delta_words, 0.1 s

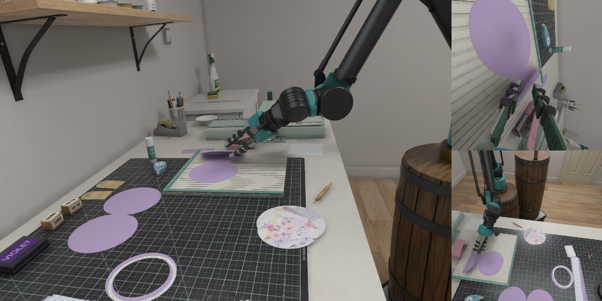R -8 336 957, -71 58 41, -34 -79 52, 26. Camera 395, -3 34 94, 100 9 0

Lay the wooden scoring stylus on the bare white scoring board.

R right 14 up 2 near 9 tipaway 0
